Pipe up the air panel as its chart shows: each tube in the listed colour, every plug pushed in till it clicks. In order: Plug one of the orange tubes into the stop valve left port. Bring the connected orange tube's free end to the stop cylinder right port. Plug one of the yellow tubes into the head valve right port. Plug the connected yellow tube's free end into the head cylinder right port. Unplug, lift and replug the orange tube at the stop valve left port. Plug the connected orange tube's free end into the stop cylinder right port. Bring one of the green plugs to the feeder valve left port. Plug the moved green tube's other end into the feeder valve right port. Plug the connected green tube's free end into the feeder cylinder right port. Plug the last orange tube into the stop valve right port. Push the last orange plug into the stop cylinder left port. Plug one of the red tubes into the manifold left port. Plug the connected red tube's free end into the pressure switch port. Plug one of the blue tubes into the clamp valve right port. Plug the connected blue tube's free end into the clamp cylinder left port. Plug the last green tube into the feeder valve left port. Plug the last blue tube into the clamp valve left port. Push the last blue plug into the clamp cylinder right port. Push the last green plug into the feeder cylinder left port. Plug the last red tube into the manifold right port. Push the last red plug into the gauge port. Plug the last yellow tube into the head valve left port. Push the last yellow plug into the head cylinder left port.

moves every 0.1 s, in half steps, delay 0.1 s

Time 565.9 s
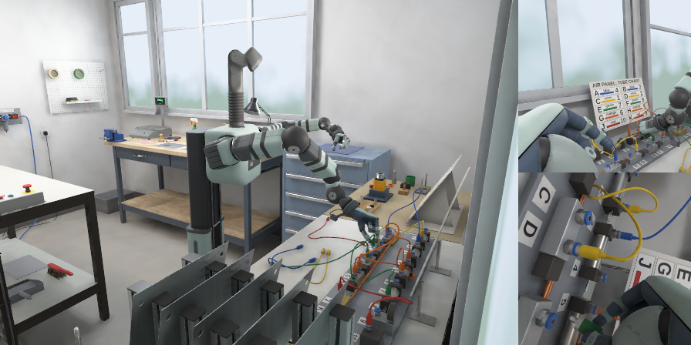C515 R594637533508569428599500511002t514530604i513550605m506538552r492536546e527551542 L591582672456556430437537569016t513481604i513440606m505464562r492466555e529567739

hold
R498498499
R498496499
hold
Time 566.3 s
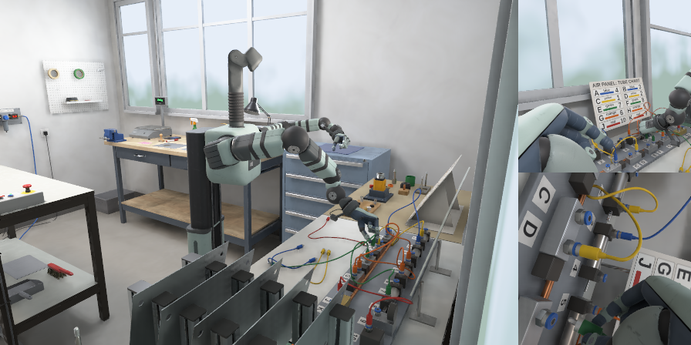C515 R594637533508569428599500511002t513530604i514550605m506538552r492536546e527551542 L592582672456556430437537569016t513481604i513440606m505464562r492466555e529567739

hold
hold
hold
hold
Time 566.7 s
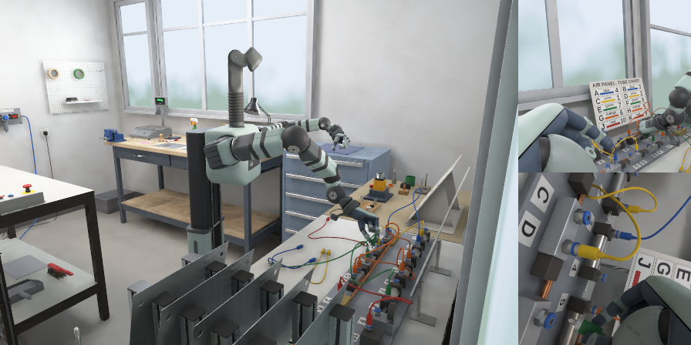C515 R595637533508569428599500511002t513530604i514550605m506538552r492536546e527550542 L592582672456556430437537569016t513481604i513440606m505464562r492466555e529567739

hold
hold
hold
hold
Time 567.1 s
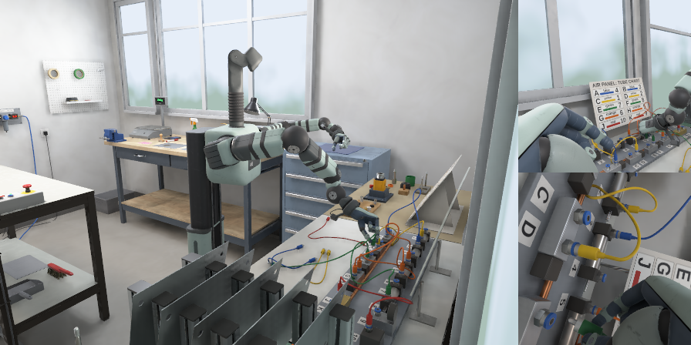C515 R595637533508569428599500511002t513530604i514550605m506538552r492536546e527550542 L592582672456556430437537569016t513481604i513440606m505464562r492466555e529567739

hold
Rt502512496r500500501
hold
hold
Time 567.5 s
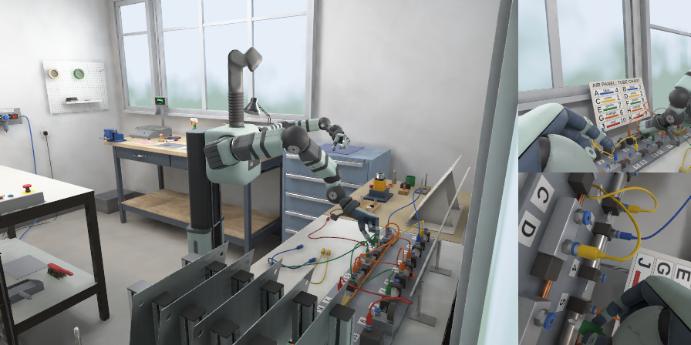C515 R595637533508569428599500511002t513530604i514550605m506538552r492536546e527550542 L592582672456556430437537569016t513481604i513440606m505464562r492466555e529567739

hold
R496504499490500497500
R493510500482500494500t502511496i501490496e515528519
R492514501479500494500t502510497i501491497
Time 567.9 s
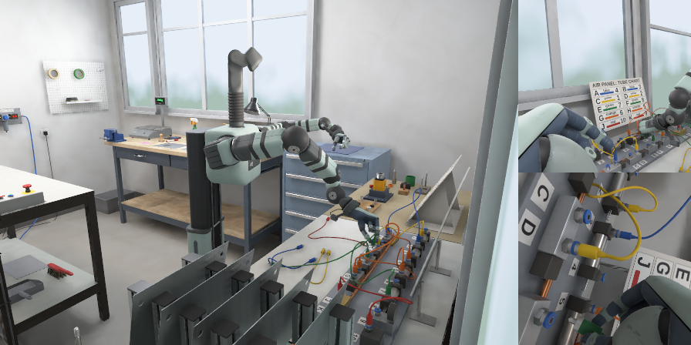C515 R594637532509566426599499511002t513529604i514550605m506538552r492536547e527551543 L591582672456556430437537569016t513481604i513440606m505464562r492466555e529567739

R493512500479500494500t501509497
R493512500479500494500t501508497i501492497
R491512498481500495500t500508498
R493510500488500496500
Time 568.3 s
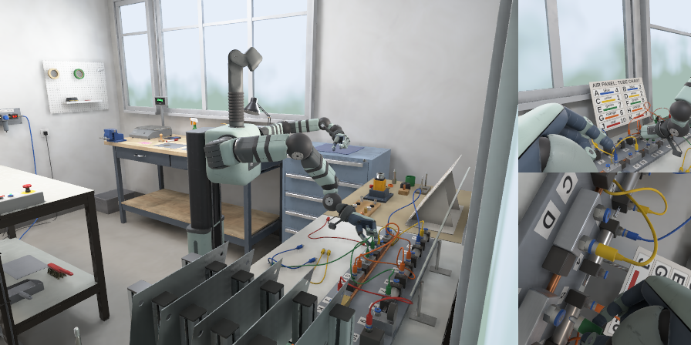C515 R594640532512554416599497512002t514529604i513551605m506538552r492536547e531558548 L592582672456556430437537569016t513481604i513440606m505464562r492466555e529567739

R496508499t500507498i501493498
R497508498m499500501
R496508499500500497500
R496510499501500496500t501508498i501492498
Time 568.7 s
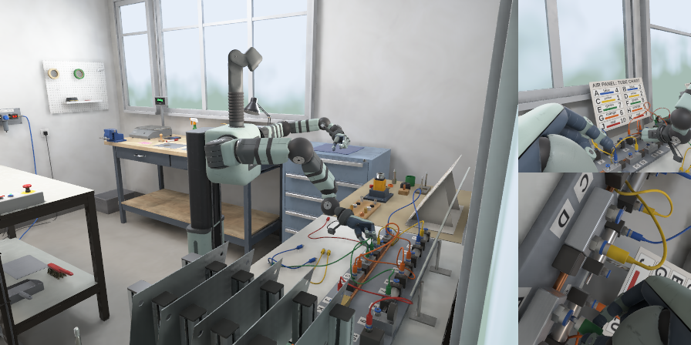C515 R593641532513549414599496512003t513529604i513551605m506538552r492536547e532562550 L591582672456556430437537569016t513481604i513440606m505464562r492466555e529567739

R496510499501500496500t502510497i501490497
Rt503511496i502489496
Rt504513496i502487495
Rt505514495i503485494
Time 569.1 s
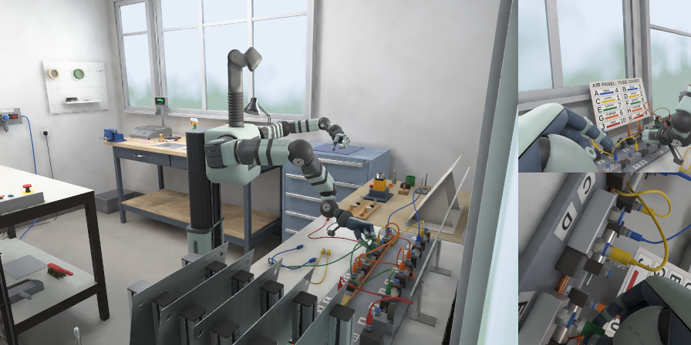C515 R593642533514548414599493512002t511530604i513551605m505538553r492536547e532563551 L591582672456556430437537569016t513481604i513440606m505464562r492466555e529567739

Rt505516494i503484494
Rt505519492i503481492
R496508499501500498500t506525488i504475487
R494510498502500497500t507526488i505474487
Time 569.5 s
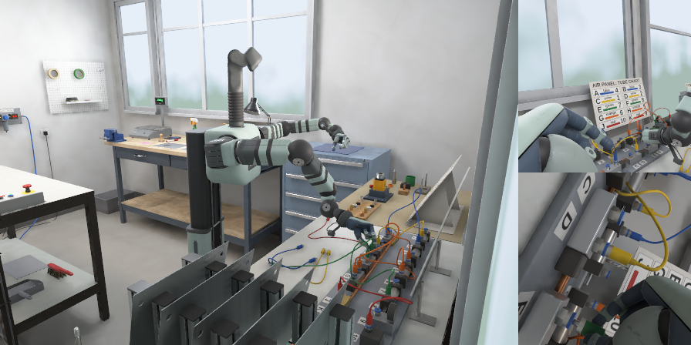C515 R593642533514548413599493512001t512530604i514551605m505538553r492536547e532563551 L591582672456556430437537569016t513481604i513440606m505464562r492466555e529567739

R494512498502500497500i505473486
R492514497
R493512500
hold
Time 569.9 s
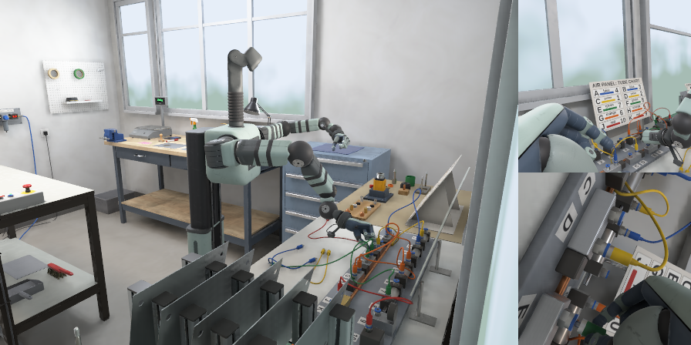C515 R593643533516548414599490513000t511531604i513550605m505538553r492536547e532565551 L591582672456556430437537569016t513481604i513440606m505464562r492466555e529567739

hold
hold
R495514496501500498500
R494516495502500497500t509526487
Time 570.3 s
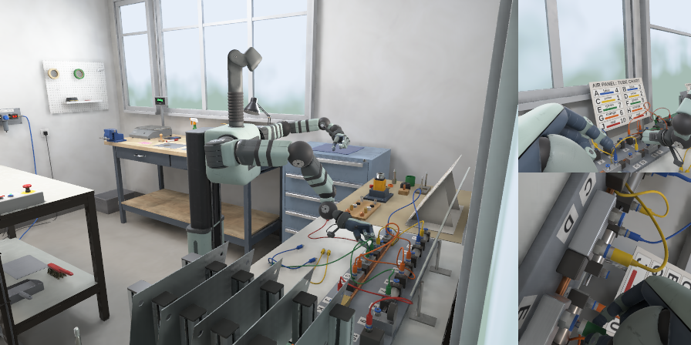C515 R593643533516548414599490513000t511531604i513550605m505538553r492536547e532565551 L591582672456556430437537569016t513481604i513440606m505464562r492466555e529567738

R492518497502502497500
R492520497504502498500
R494520498
hold
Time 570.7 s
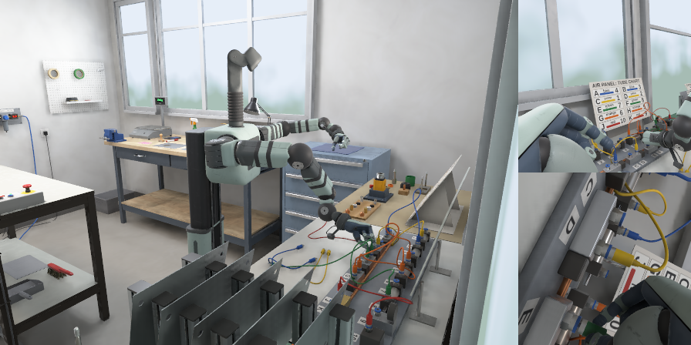C515 R593645533517548414598486512000t511531604i513551605m505538553r492536547e533567551 L591582672456556430437537569016t513481604i513440606m505464562r492466555e529567738

R494514495502500501500
hold
Rt510525487i505474487
R495512496t508519491i504480491
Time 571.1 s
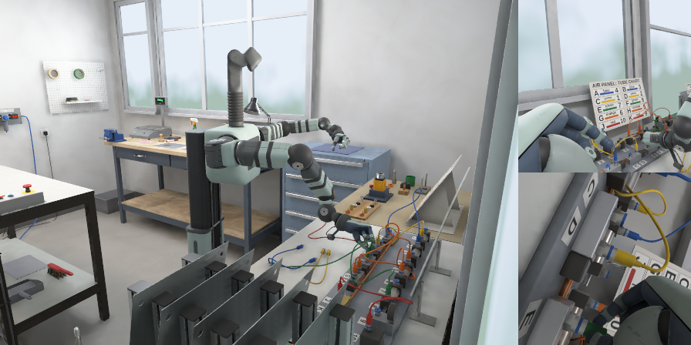C515 R593645533518547414598485512000t510532603i513551605m505538553r492536547e533567551 L591582673456556430437537569016t513481604i513440606m505464562r492466555e529567738

R497506498t503507498i501493498
R497500498t500499500i500501500
R497498498
R498498499
R495492506t501500500i500500499
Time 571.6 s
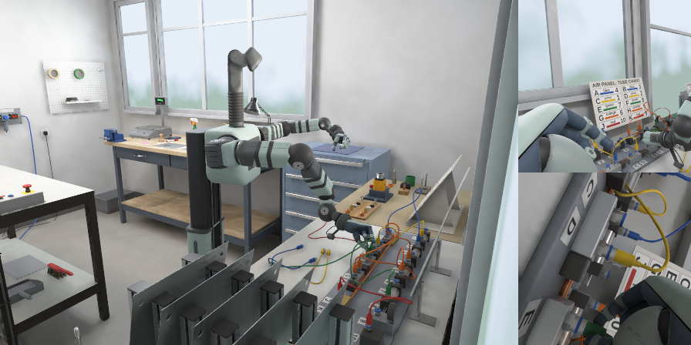C515 R593645533517548414598486512003t510530604i513553605m505538553r492536547e532566551 L592582672456556430437537569016t513481604i513440606m505464562r492466555e529567738

R492482517t501498500i500503500
R490466530t501491500i500507500m500499502r500499502
R490452540503500500500t501490501m500498504r500499504
R492442534514504495500t502492501m500499506r500499504e501450521
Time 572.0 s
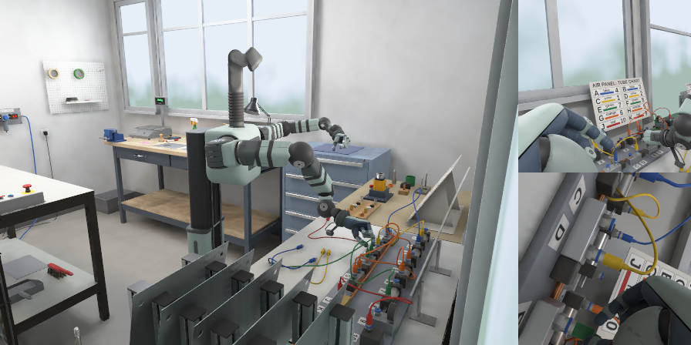C515 R592641536517548414598486512007t511527604i513556605m505537553r492536547e533564552 L592582672456556430437537569016t513481604i513440606m505464562r492466555e529567739

R493438522524510491500i500501500m500499506r500499505e494428518
R489438512531512489500m500501505r500499504e487422507
R480442503534512488500r500499504e478422493
R466454489533512490500m500500502e472436471
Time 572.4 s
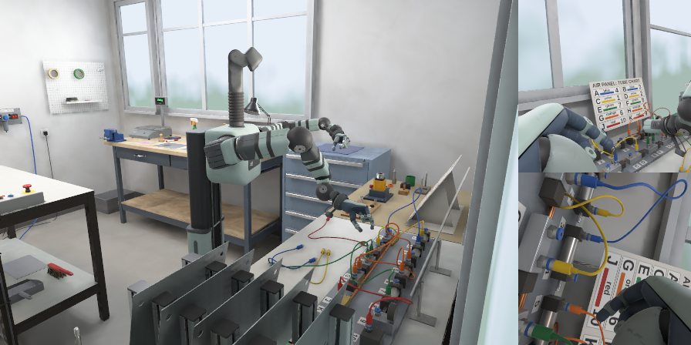C515 R591628543516561422598479504016t512519605i513560605m505536560r492534553e531550555 L592582672456556430437537569016t513481604i513440606m505464562r492466555e529567739

R452470481533512490500m500500501
R443488476534512488500
R441502475534512488500
R442508473533512490500
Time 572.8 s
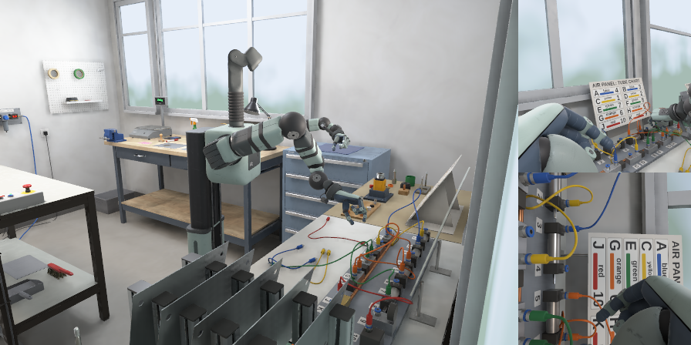C515 R580622539516579441595471487016t512519605i513560605m505536562r492534556e522538542 L591582672456556430437537569016t513481604i513440606m505464562r492466555e529567739

R443510472533512490500
R442510471534512488500
R441512472534512488500
R441512472533512490500
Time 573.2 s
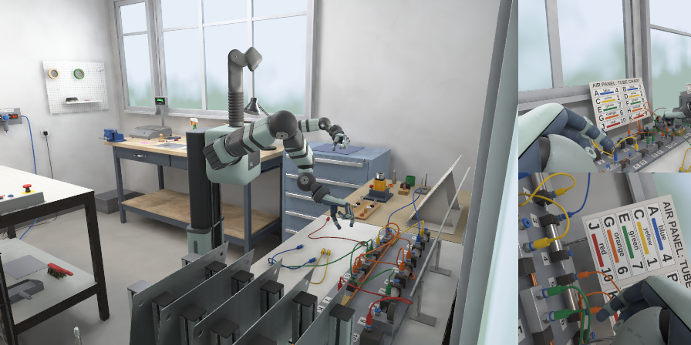C515 R569625535518589458591469473016t512519605i513560605m505536562r492534556e515537530 L592582672456556430437537569016t513481604i513440606m505464562r492466555e529567739

R441514472533512490500
R442514471531512489500
R440514469531512489500e378548409
R439512471534512488500e348566412
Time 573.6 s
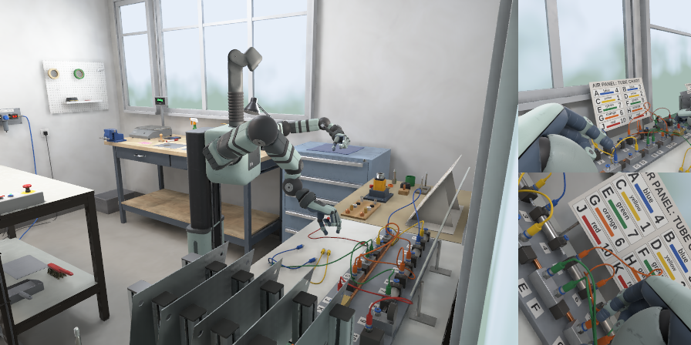C515 R557628530522595479585471457016t512519605i513560605m505536562r492534556e497540513 L592582672456556430437537569016t513481604i513440606m505464562r492466555e529567739

R439512471534512488500
R439514471533512490500
R441514472533510490500
R444514478531510489500
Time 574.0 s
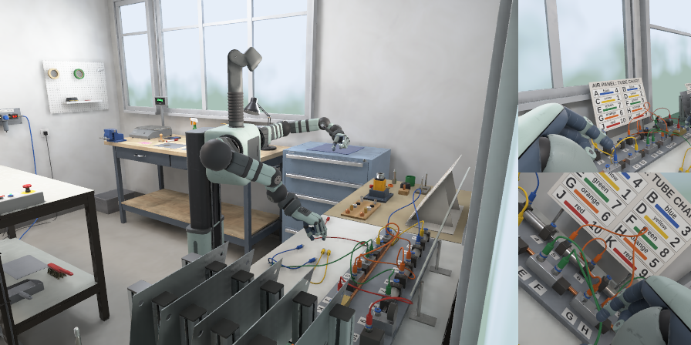C515 R544631525529596501578477442016t512519605i513560605m505536562r492534556e462557498 L591582672456556430437537569016t513481604i513440606m505464562r492466555e529567738

R444514478530510487500e352624546
R442516473531512489500e371602563
R439518471533512490500e393580574
R439516474533512490500
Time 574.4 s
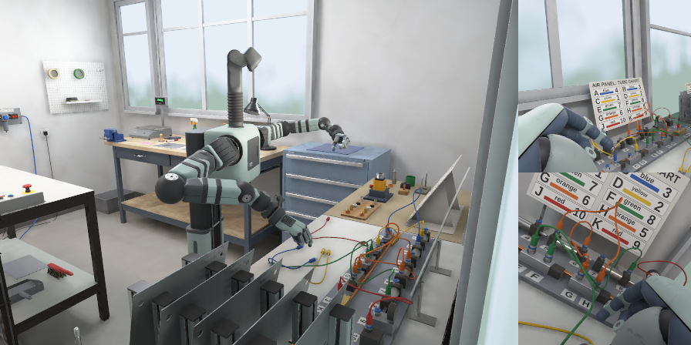C515 R531634520540589523570487430016t512519605i513560605m505536562r492534556e423587511 L591582672456556430437537569016t513481604i513440606m505464562r492466555e529567738

R438516473533512490500
R439516474534512488500
R443516476531512489500
R459512484522508491500
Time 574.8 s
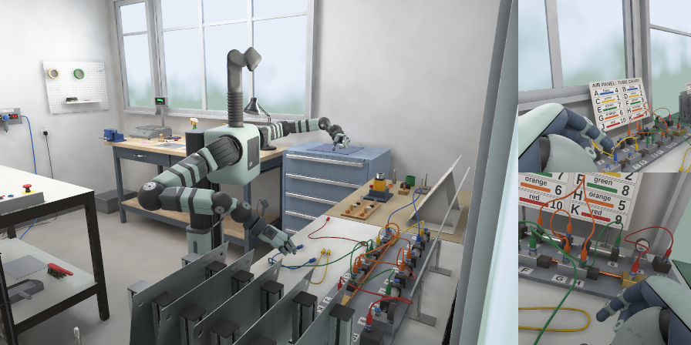C515 R520637515548579538564498423016t512519605i513560605m505536562r492534556e411593523 L591582672456556430437537569016t513481604i513440606m505464562r492466555e530567738

R482506494510504497500
R497500498
hold
hold
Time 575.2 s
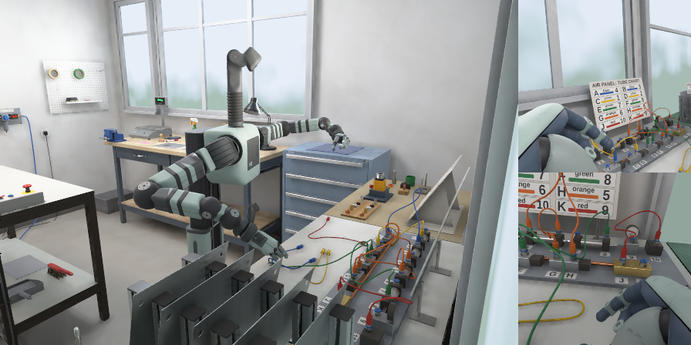C515 R515638513553573544561504421016t512519605i513560605m505536562r492534556e407593528 L591582672456556430437537569016t513481604i513440606m505464562r492466555e530567738

hold
hold
R499500502
hold
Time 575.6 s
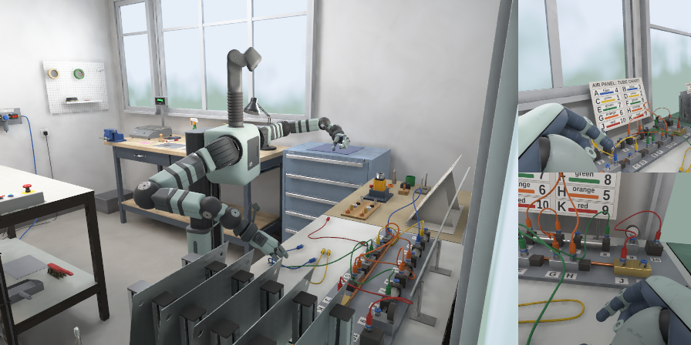C515 R516638513552573544561504421016t512519605i513560605m505536562r492534556e407593528 L591582672456556430437537569016t513481604i513440606m505464562r492466555e530567738

R499500502
hold
hold
B500502500
B499509500
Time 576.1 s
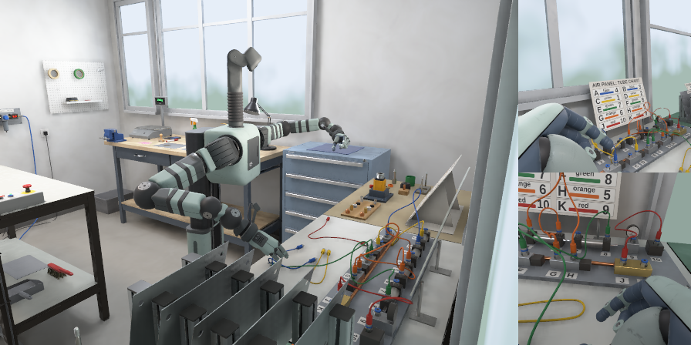C515 R516638514552573544561504421016t512519605i513560605m505536562r492534556e407593528 L591582672456556430437537569016t513481604i513440606m505464562r492466555e530567738

B497521501
B495535501
B494545501
B494552502
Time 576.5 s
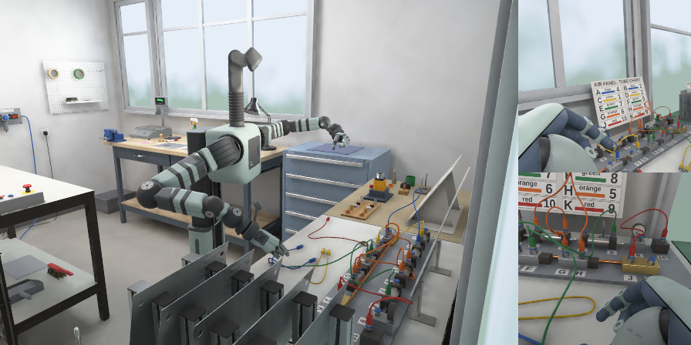C515 R517639521552573544561504421016t512519605i513560605m505536562r492534556e409593536 L593581679456556430437536569016t513481604i513440606m505464562r492466555e531567747

B493556502
B493555502
B494550501
B495541501
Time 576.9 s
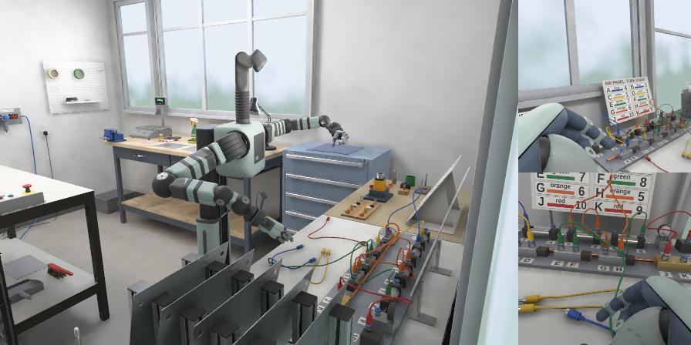C515 R524638549552573544562503421016t512519605i513560605m505536562r492534556e415593564 L598582708456556429437537568016t513481604i513440606m505464562r492466555e536567776

B496531501
B497518501
hold
hold
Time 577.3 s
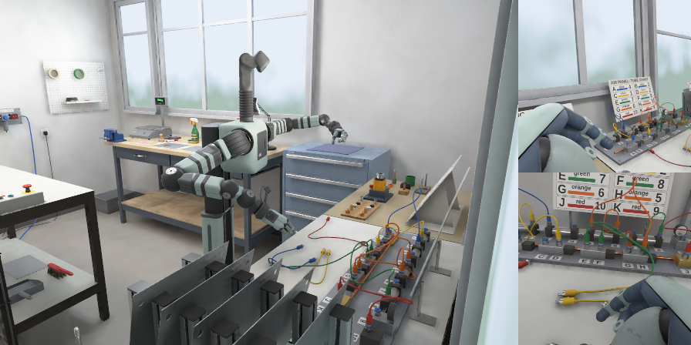C515 R526638561552573544562503421016t512519605i513560605m505536562r492534556e417593573 L600582720456556429437537568016t513481604i513440606m505464562r492466555e538567785

hold
hold
hold
hold
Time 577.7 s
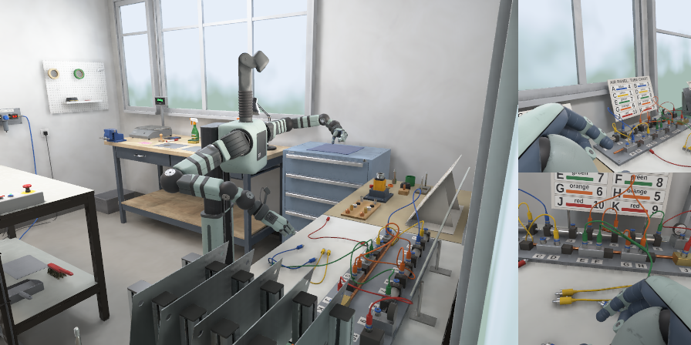C515 R526639559552573544562504421016t512519605i513560605m505536562r492534556e417593573 L600581718456556430437537568016t513481604i513440606m505464562r492466555e537567785

hold
hold
hold
R500528497
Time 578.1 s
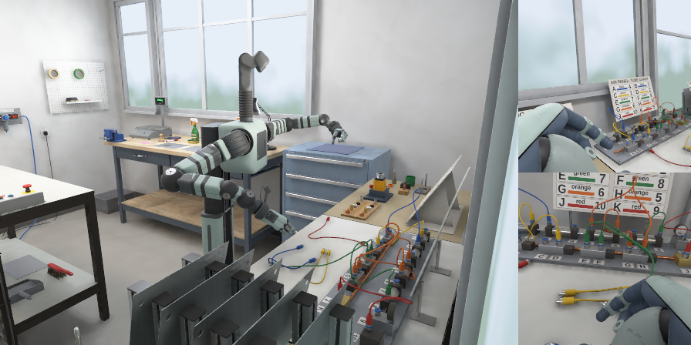C515 R526638560552573544562504421016t512519605i513560605m505536562r492534556e417593573 L600582719456556429437537568016t513481604i513440606m505464562r492466555e537567785

R500556497
R498560499
R497548500
R497526500e503518510
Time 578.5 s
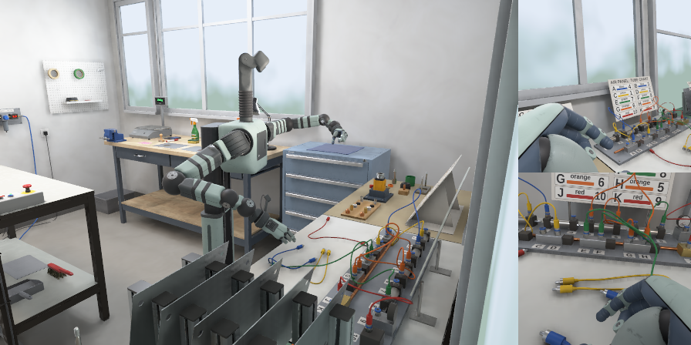C515 R526647560552573544562504422016t512519605i513560605m505536562r492534556e418597573 L600582719456556429437537568016t513481604i513440606m505464562r492466555e537567785

R497508500e501510506
hold
hold
hold
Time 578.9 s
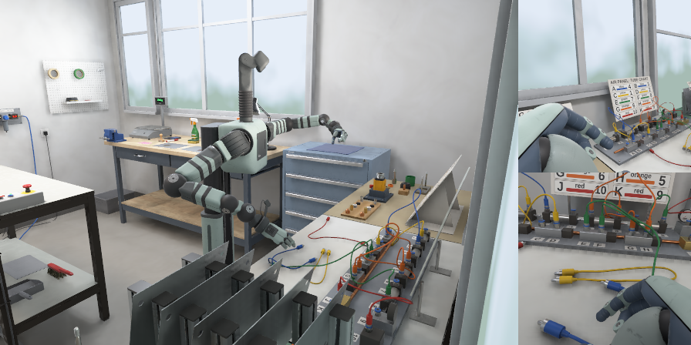C515 R526651560552573544562504421016t512519605i513560605m505536562r492534556e419599575 L600582719456556429437537568016t513481604i513440606m505464562r492466555e537567785

hold
R519504515t500503500i499498500
R539510528t500504499i500498500
R543522530t501513497i501489498m500500499r500500498
R533532525t500501500i500499500m500500501r499500500e528536499
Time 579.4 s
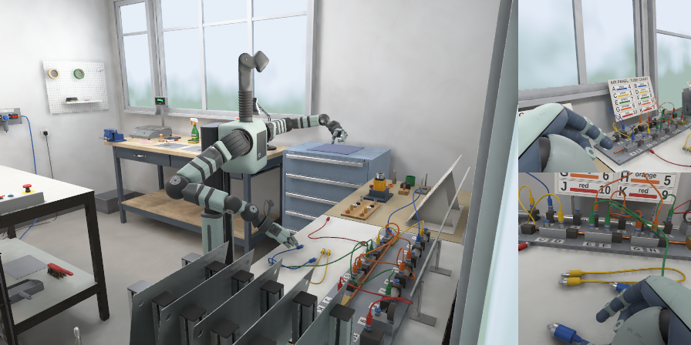C515 R530652563552573544562504422014t513521604i513559605m505536562r492534556e422601573 L600582719456556429437537568016t513481604i513440606m505464562r492466555e537567785

R517530513t500505499i500495499m500501500r500500499e518530506
R504520505t499495501i499503501m500500501r500500501
R499510502t500496501
hold
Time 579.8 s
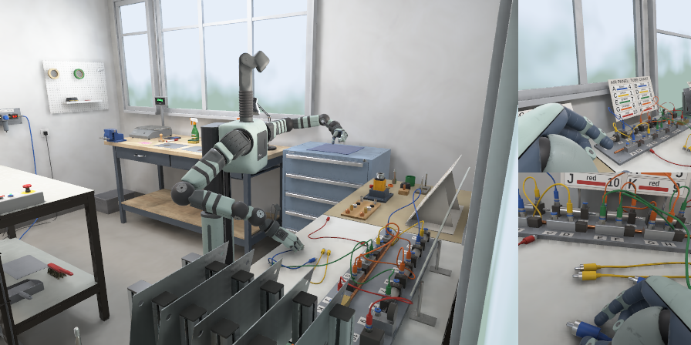C515 R535658566552573544562504421007t513526603i513554604m505537562r492534555e426607573 L600582719456556429437537568016t513481604i513440606m505464562r492466555e537567785

R497502500500498500500i500503501
hold
hold
R498506496t500502500i499500500
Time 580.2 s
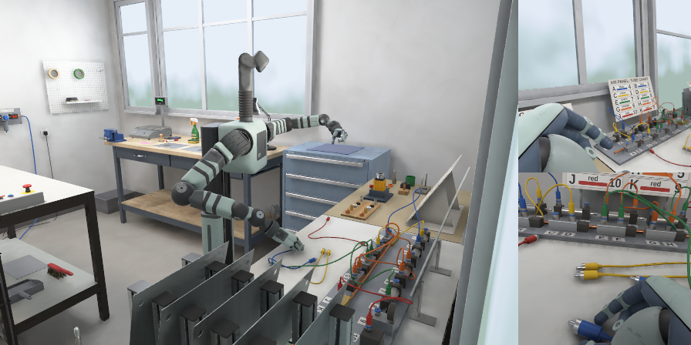C515 R535658566552573545563503422011t513522605i513555605m505536562r492534555e426607573 L600582719456556429437537568016t513481604i513440606m505464562r492466555e537567785

R498508496t500506500i500497500
R498508496i499497501
Rt499506500
Rt499505500i500496500
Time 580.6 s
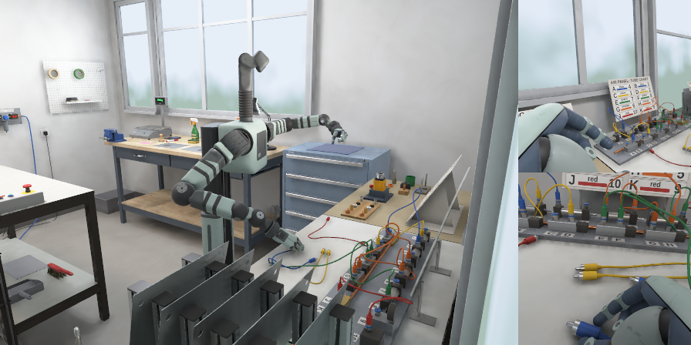C515 R536658566552573544563503422006t514526605i514552605m505536562r492534555e426607572 L600582719456556429437537568016t513481604i513440606m505464562r492466555e537567785

Rt499503499i500497499
Rt500510497i501491497m500500498r500500498
Rt500516494i502485494m500500497
Rt500517493i502484493r500500497
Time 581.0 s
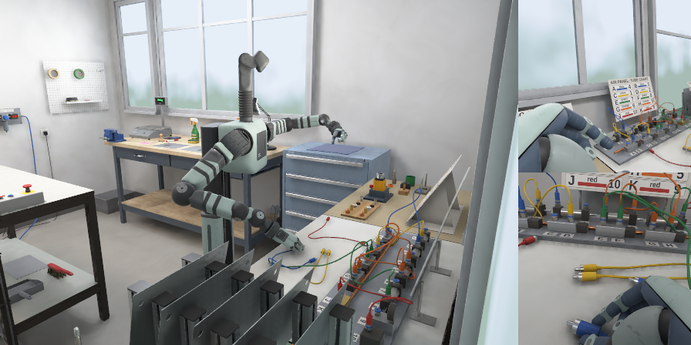C515 R536658566552573544562503422003t514527605i514550605m505536562r492534555e426607572 L600582719456556429437537568016t513481604i513440606m505464562r492466555e537567785

Ri503483493m500500497
Rt501517494m500500497r500500498
Rr500500498
Rt500516494m500500497r500500498
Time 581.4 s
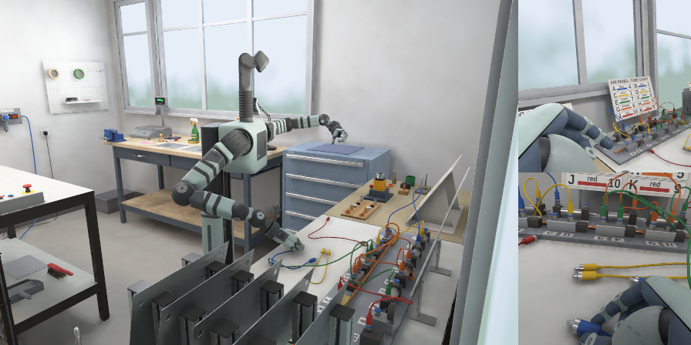C515 R536659566552573544562503422001t515529604i516550605m505536558r492534552e426607572 L600582719456556429437537568016t513481604i513440606m505464562r492466555e537567785

hold
R496502502t500518493i499481492m500500497r500500498
R496488499t500519492i499480491
R496468492m500501498r500501498
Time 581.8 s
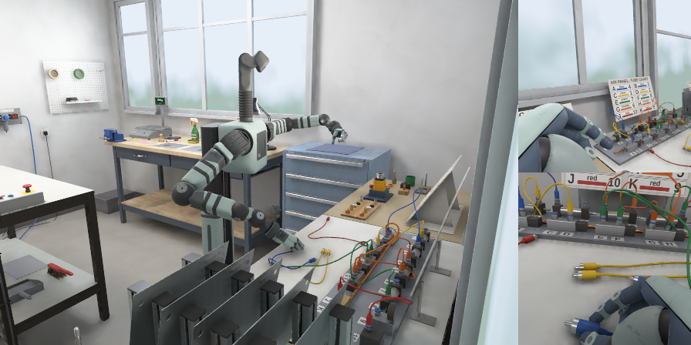C515 R536659566552573545562503422001t515530604i518550606m505536555r492534550e426607572 L600582719456556429437537568016t513481604i513440606m505464562r492466555e537567785

R495440484t502516494i497483493r500501498e492470484
R493420480498500499500t503510497i497489496m500501499
R492406474494498495500t504508498i499490497m500501499r500501499
R490398470486494492500e486462492
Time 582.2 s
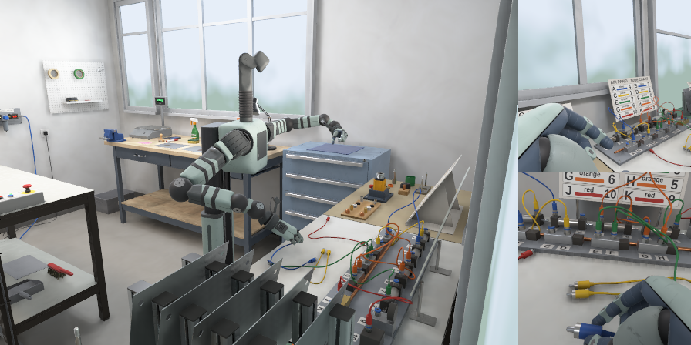C515 R535647563552573544562503422002t510529604i513550605m505537553r492535548e425600569 L600582719456556429437537568016t513481604i513440606m505464562r492466555e537567785

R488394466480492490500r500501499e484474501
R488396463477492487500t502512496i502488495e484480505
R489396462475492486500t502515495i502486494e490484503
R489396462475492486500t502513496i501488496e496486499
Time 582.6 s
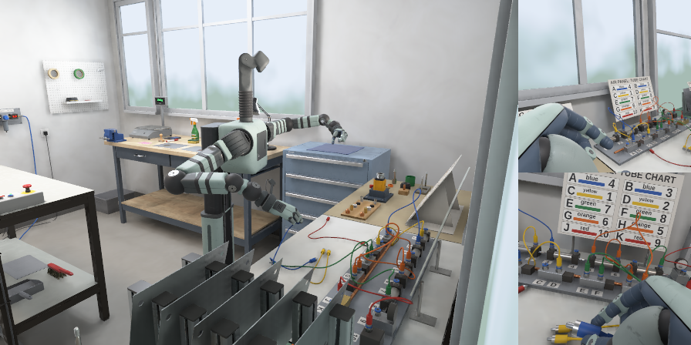C515 R533625555555575537566488426003t512528604i514549606m505538552r492536547e421594569 L600582719456556429437537568016t513481604i513440606m505464562r492466555e537567785

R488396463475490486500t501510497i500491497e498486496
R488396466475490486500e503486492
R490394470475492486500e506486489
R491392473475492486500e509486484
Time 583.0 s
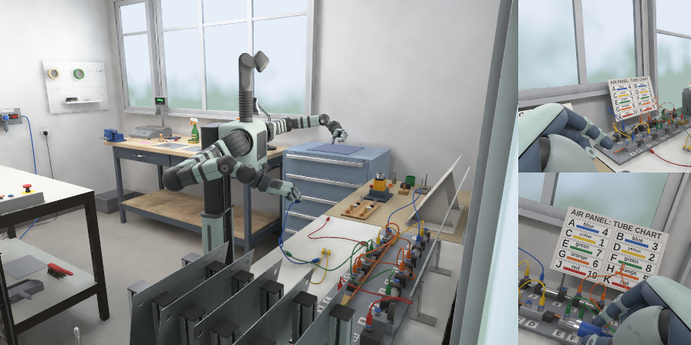C515 R531599546562575525568465436003t512528604i513550606m505538552r492536546e420590568 L600582719456556429437537568016t513481604i513440606m505464562r492466555e537567785

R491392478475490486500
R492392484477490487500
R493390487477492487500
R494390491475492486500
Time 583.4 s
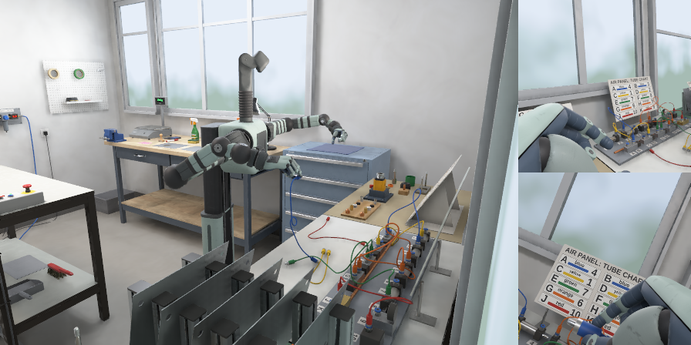C515 R530576541567572516568448449003t512528604i513550606m505538552r492536546e424586563 L600582719456556429437537568016t513481604i513440606m505464562r492466555e537567785

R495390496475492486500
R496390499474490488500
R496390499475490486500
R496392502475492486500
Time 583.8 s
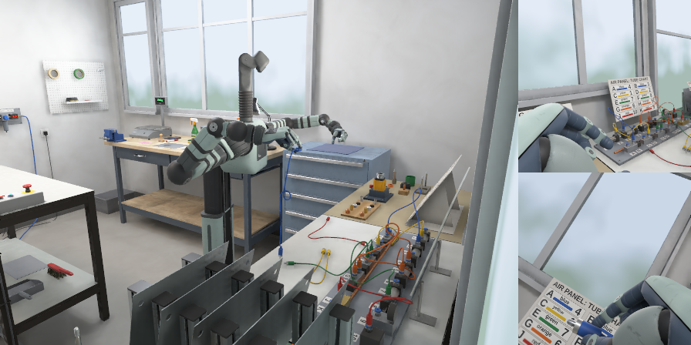C515 R529555539572568508566435463003t512528604i513550606m505538552r492536546e428581558 L600582719456556429437537568016t513481604i513440606m505464562r492466555e537567785

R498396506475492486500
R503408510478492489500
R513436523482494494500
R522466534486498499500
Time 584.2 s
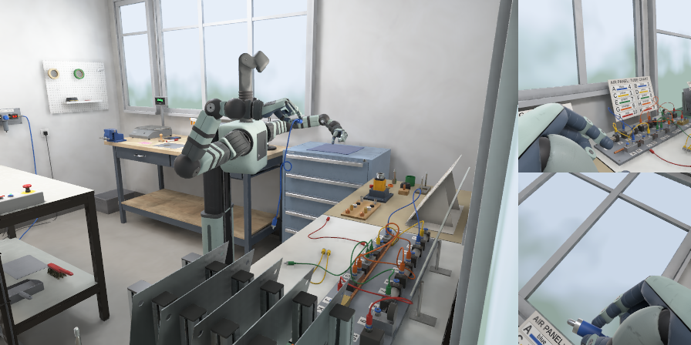C515 R530532540578562501561423480003t512528604i513550606m505538552r492536546e437573552 L600582719456556429437537568016t513481604i513440606m505464562r492466555e537567785

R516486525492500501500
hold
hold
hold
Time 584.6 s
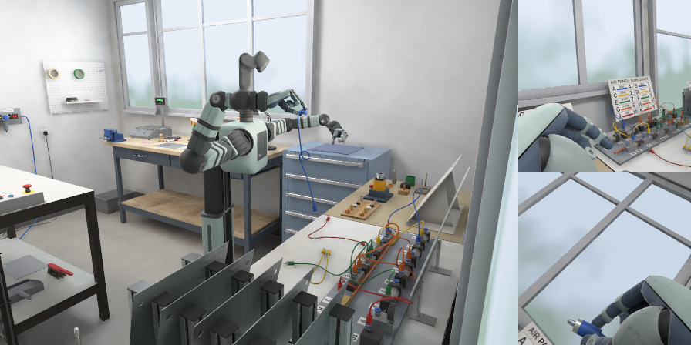C515 R534528544578562498561422486003t512528604i513550606m505538552r492536546e441570550 L600582719456556429437537568016t513481604i513440606m505464562r492466555e537567785

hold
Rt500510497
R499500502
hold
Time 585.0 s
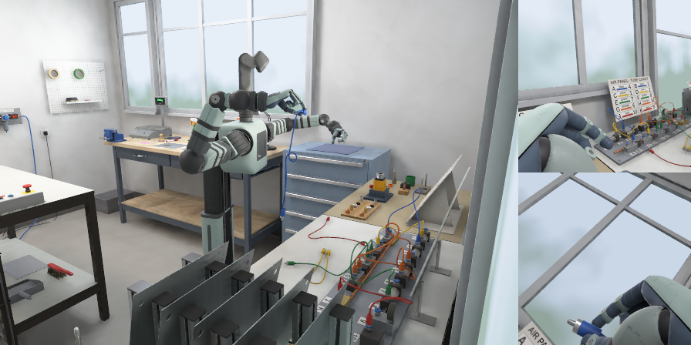C515 R533528544578562498561422486003t512528604i513550606m505538552r492536546e441570550 L600582719456556429437537568016t513481604i513440606m505464562r492466555e537567785

hold
hold
hold
hold
